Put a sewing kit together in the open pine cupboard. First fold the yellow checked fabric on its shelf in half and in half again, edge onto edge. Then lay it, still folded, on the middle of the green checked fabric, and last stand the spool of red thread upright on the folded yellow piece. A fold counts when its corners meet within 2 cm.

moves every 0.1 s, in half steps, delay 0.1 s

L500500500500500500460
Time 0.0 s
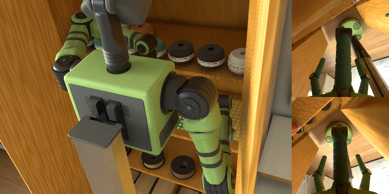C537 R544740466500600500589500455102e531705401 L483695506500600500589500455102e421626536

L509514500499494498460
L522534500500486496463
L539560498500478491500
L553578497500470487500
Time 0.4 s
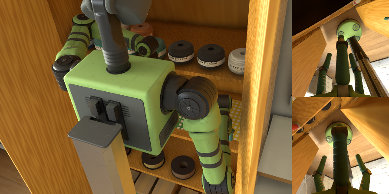C537 R544740466500600500589500455102e531705401 L486698506502600500591498460062e422627536

L560590498501466484500
L563594499501464484500
L564596498501462484500
L566596497501462484500
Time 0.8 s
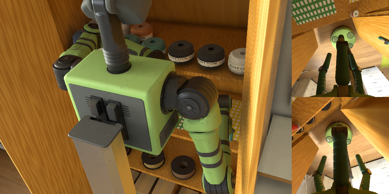C537 R544740466500600500589500455102e531705401 L496714505510599501597490479062e429638536

L570596500500462482500
L575594501501462481500
L576588503501464484500
L575578501502468486500
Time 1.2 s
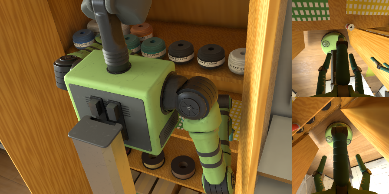C537 R544740466500600500589500455102e531705401 L509731505519598505598481502062e437652532

L569566502502472486500
L560554503501476488500
L549544504501480488500
L539534505500484491500
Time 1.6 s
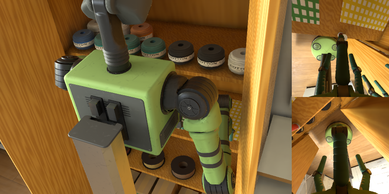C537 R544740466500600500589500455102e531705401 L521743506525597509595474519062e445662526

L524522503502490495500
L513510502501494497500
hold
hold
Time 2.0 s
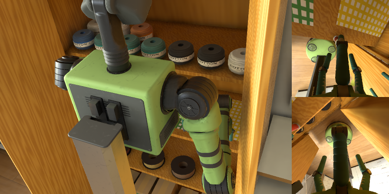C537 R544740466500600500589500455102e531705401 L525747506527596511593471524062e448666523

hold
L509520504
L517538507
L520554508
L516554505
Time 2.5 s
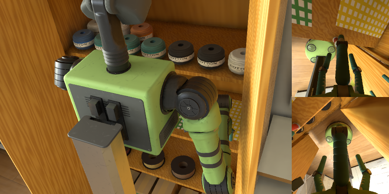C537 R544740466500600500589500455102e531705401 L526750507527596511592471525062e450668521

L509546504
L503536501
L501522502
hold
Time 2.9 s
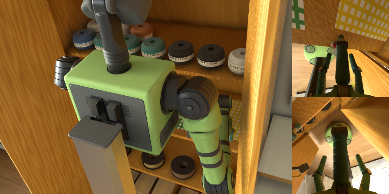C537 R544740466500600500589500455102e531705401 L528758508527596511592471525062e452672517

hold
hold
L500498500500500500460
L500498500500500500460
L498500501500500500460
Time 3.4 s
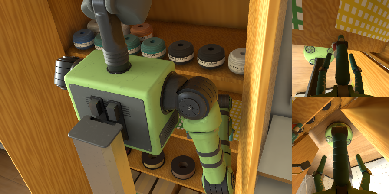C537 R544740466500600500589500455102e531705401 L528760508527596511592471525062e453673516

L500500500500500500461
hold
hold
hold
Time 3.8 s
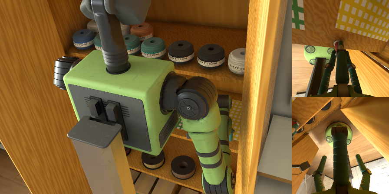C537 R544740465500600500589500455102e531705401 L528759508527596511592471525027e452672517

hold
R503496523510506493470 L489482508500498500500
R504494547517512485500 L469462518498494501500
R505490570525518478500 L439460539496488502500
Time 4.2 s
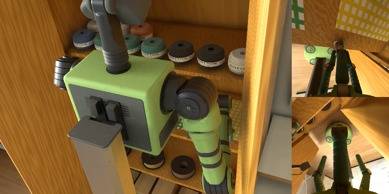C537 R544740466501600501589500454102e530705401 L528758508527596511592471525027e452672517

R502490578527522474500 L412478553493480504500
R504488581531522473500 L395494562492476506500
R504488581531522473500 L391500564492474506500e409478534
R508488579531522473500 L392500565492474506500e411476528
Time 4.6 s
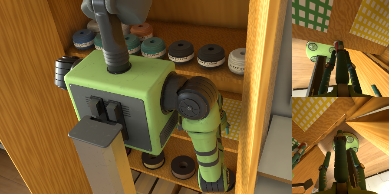C537 R545738479517597516582495443072e527706405 L514753516524596511590474535027e439668525

R509490581531522473500 L392502565492474506500e413476523
R518496590529518469500 L392502565492474506500
R527508599525514469500 L392502565492474506500
R544528601515506472500 L392502565492474506500
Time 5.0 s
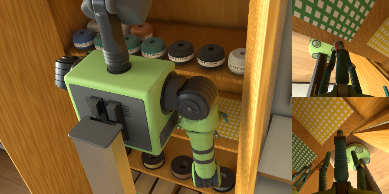C537 R547736494536589530573494432072e522707411 L495753527519598509584479550027e423664529

R558546598503498476500 L395502566492474506500
R570560595493490479500 L398502564494476505500
R572564591490488480500 L404502562494478505500
R572564586489486483500 L409504554494480505500
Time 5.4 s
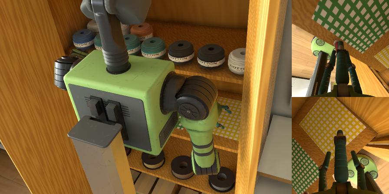C537 R556743512550580533570485431072e525706424 L476754539514599507575484564027e408660529

R567560580488488486500 L416506551494480505500
R559552571489488488500 L426508543496484505500
R551544559492490489500 L436510538497486504500
R539536545494492492500 L450512530497490504500
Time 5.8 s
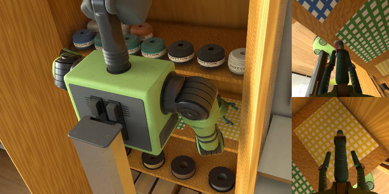C537 R568754527556577531573473437072e530701440 L460755548511599505567489573027e399658528

R530526532495494494500 L461516525499492503500
R518516518 L478520514
L489522506500498500500
L497516499
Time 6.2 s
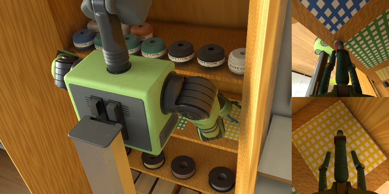C537 R574759534558575531574467441072e533695450 L452757553509599505563491577027e397658527

hold
hold
L500504500
hold
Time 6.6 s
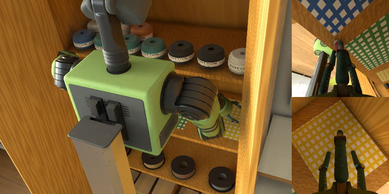C537 R574759534558576531574467442072e533695450 L452759553509599505563490577027e397659527

hold
R499514503 L500502500498500501536
R499524503
R499528503
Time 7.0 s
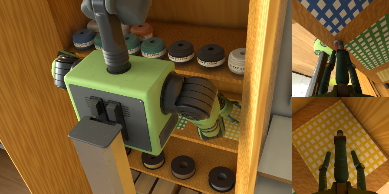C537 R574760534558576531574467442072e533695450 L452759553509599505563491577027e397659527

R500522500 L503498501502500499500
R501514497 L517492498506500495500e499492503
L536484495511500487500
L557478493518500482500
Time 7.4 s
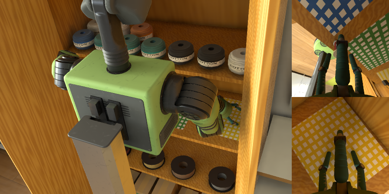C537 R574763535558575531574467442072e532694453 L453759553510599505563490577063e398659527

L568474492521500480500
L568474492521500480500
L558476495518500482500
L537486497
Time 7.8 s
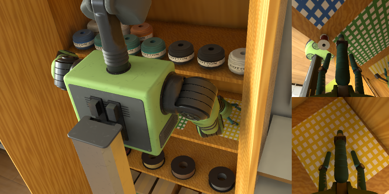C537 R574763535558575531574467442072e532694453 L463755551521596517561474575063e397659527

L517494498
hold
hold
hold
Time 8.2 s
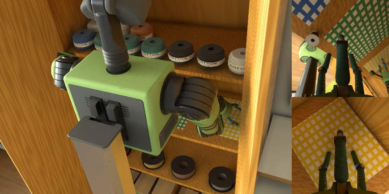C537 R574763535558575531574467442072e532694453 L468753551525594521560467573063e397659526

hold
hold
L502502504
hold
L502502504
L501502502
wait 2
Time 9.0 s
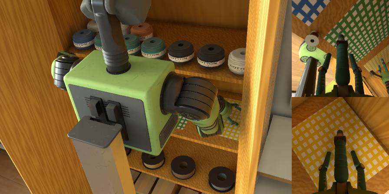C537 R574763535558575531574467442072e532694453 L468753551525594521560467573063e397659526

R483506489
R462504479
R438504467500498500500
R423504457
R416504451500496500500e469534437
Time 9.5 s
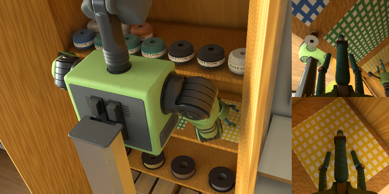C537 R569763532558575531574467442072e530697448 L468753551525594521560468573063e397660526

R415504450
R422504455
R432504461498498501500
R446504470
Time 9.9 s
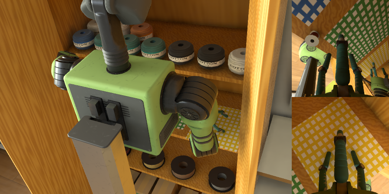C537 R554763524557575533575467443072e524702437 L468753551525594521560468573063e397659526

R458504477
R475504486
hold
hold
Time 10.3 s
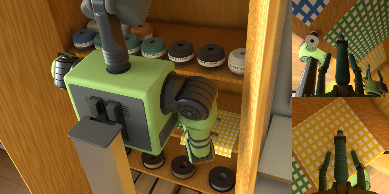C537 R546763519557575533576467444072e520704433 L468753551525594521560468573063e397659526

hold
R512484505501500497490 L523502497501502493467
R530466514502502495490 L548502493504504487500
R561460531503504489460 L575502488505508479500
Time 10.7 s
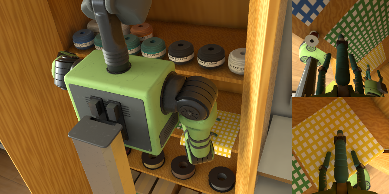C537 R546763519557575533576467444072e520704433 L469753551526594521560467573059e397660526

R584470544505504484467 L589502485505510475500
R597482551505506479500 L593502483506512472500
R594486550505506479500 L587502486505510475500
R579490542505504484500 L569502489505508479500
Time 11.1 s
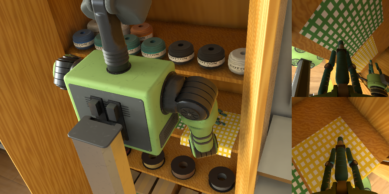C537 R559757526564569533571462441029e525702439 L483753549541589522558456569030e402665526

R557492531504502487500 L554502490503506485500e523516497
R533496516 L530500493502504490500
R514496509 L514500497502502495500
hold
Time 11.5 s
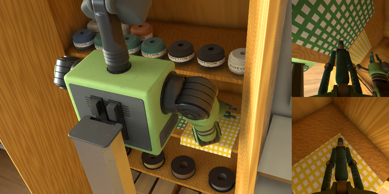C537 R571755533571562533566457439029e529698447 L494754547550583522556449565030e407668525

L499500498
hold
hold
L500500500
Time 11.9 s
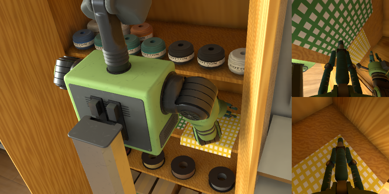C537 R571755533571562534566457439029e529697448 L494754547551583522556448565030e407668525

hold
Re504510495 Le497502504
Re506518495 Le496506505
Re505524493 Le494508505
Re503526492 Le492510506
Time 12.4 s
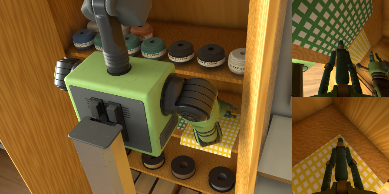C537 R571755533571562534566457439029e529699447 L494754547551583522556448565030e407669525

Re503528492 L500498500e491510505
Re503532492 Le489514506
R500498500e504536491 Le489514506
Re504540491 Le490516507
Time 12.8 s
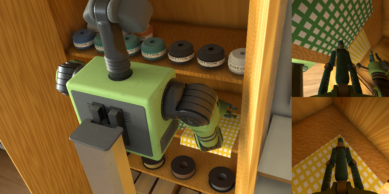C537 R571755533571562534566457439029e530704446 L494754547551583522556448565030e405671526

Re505542493 Le489518508
Re503544494 Le488520506
Re504546495 Le488522506
Re503548496 Le488522506
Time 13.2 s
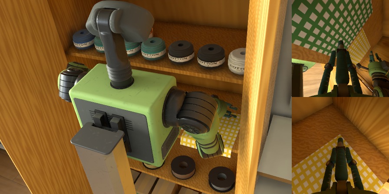C537 R571755533571562534566457439029e531711444 L494753547551583522556448565030e403674527

Re504548498 L501498502e489522508
Re504548500 Le490524507
Re505548502 Le489524506
Re504548503 Le489524506
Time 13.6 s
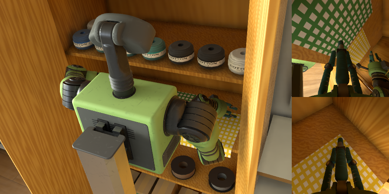C537 R571755533571562534566457439029e532720444 L494753547551583522556448565030e401678528

Re505548504 Le489524506
Re504548507 Le491526505
Re504548507 Le491526505
Re505546509 Le491526505
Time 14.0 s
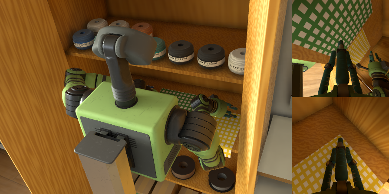C537 R571755533571562534566457439029e532729444 L494753547551583522556448565030e399683529

Re505544509 Le493526504
Re506542511 Le493526504
R500500500e504542512 Le493526504
Re505542513 Le493526504
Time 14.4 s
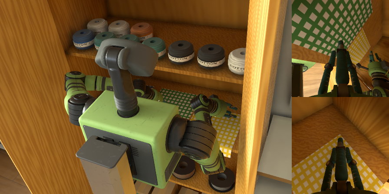C537 R571755533571562534566457439029e533737446 L494753547551583522556448565030e398688530

Re503542514 Le495526503
Re503542514 Le495526503
Re504540516 Le495526503
Re506540515 L500502500e495528503
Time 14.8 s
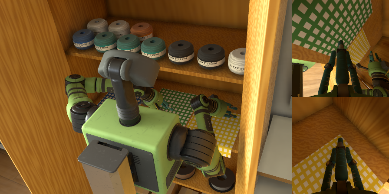C537 R571755533571562534566457439029e534744448 L494753547551583522556448565030e396692531

R500502500e507538517 Le496528502
Re505538518 Le496526502
Re504532516 Le496522502
Re503526514 Le498520501
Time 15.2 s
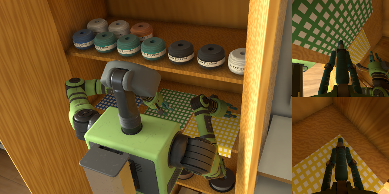C537 R571755533571562534566457439029e535751451 L494754547551583522556448565030e396697531

Re504520512 Le498516501
Re503518510 Le498514501
hold
Re501512506 L500502500e498510501
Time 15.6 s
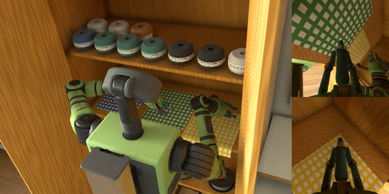C537 R571755533571562534566457439029e535755454 L494753547551583522556448565030e395700531

Le500510500
R500502500
hold
hold
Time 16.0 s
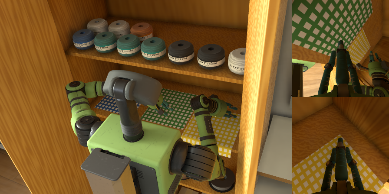C537 R571755533571562534566457439029e536757455 L494753547551583522556448565030e395702531

R503502501493496499500 L524504508495502498500
R504504503484490499500 L550506519487506496500
R509504504472482499500 L581508530481508494500
R513506507466478500500 L596508538477510491500
R513506507463476499500 L606508539475510491500
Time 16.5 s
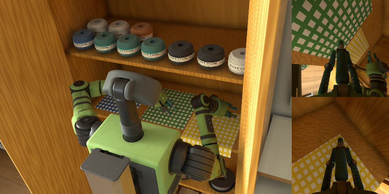C537 R572755533570564532569452446029e537756456 L502754550553583515557451566030e402703533

R513504507463476499500 L609508540474510489500
R510504506463476499500 L609510540475510491500
R513504507463476499500 L609514540475510491500
R513506507463476499500 L599522534477510491500
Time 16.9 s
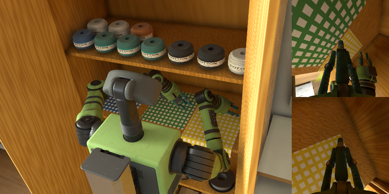C537 R574756535566570527575441469029e541751459 L521756557559581499559459570030e421707536

R513504507462476497500 L586528527479508491500
R510502506462476497500 L567528519483506493500
R510502506462476500500 L548524513488504495500
R510504506462476500500 L528516506494504497500
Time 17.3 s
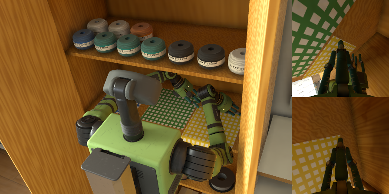C537 R576757536564574519576436495029e544747463 L537760563562577484561466572030e444712531

R513504507463476499500 L513508502
R511504508463476499500 L504502503500500500500
R511504508463476499500 L499500503
R511506508463476499500
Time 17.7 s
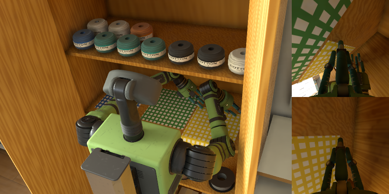C537 R578758537562578511575437522029e546741467 L540762563563575480562467572030e452712528

R511506508463474499500
R511506508463474499500
R512508510463476499500
R512510510463476499500
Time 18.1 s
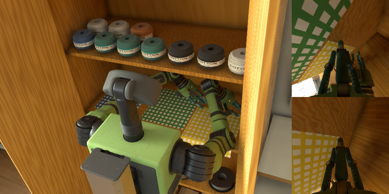C537 R580759538562578502569445547029e547735471 L540762563563576481561467572030e452712528

R513510511463476499500
R510510511465478498500
R507508510468480499500
R506508508475484500500
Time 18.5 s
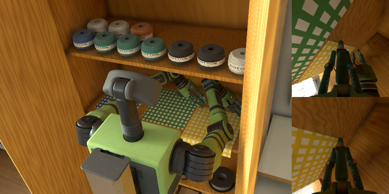C537 R582761540563577493560457568029e545728475 L540762563563576481561467572030e452712528

R505504506482488500500
R505504504491492500500
hold
hold
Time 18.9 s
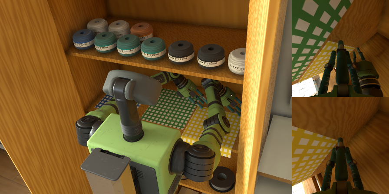C537 R584762542564576488554467577029e543723479 L540762563563576481561467572030e452712528

hold
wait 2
L499500498
hold
hold
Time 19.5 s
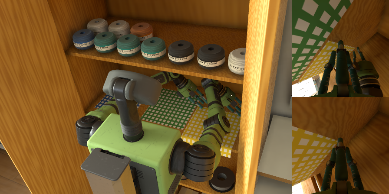C537 R584762542564576488553467578029e543723479 L540762563563575481561467572030e452712528

L500500500
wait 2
R500508500 L500508500
R501516502 L501514502
R501520502 L501520502
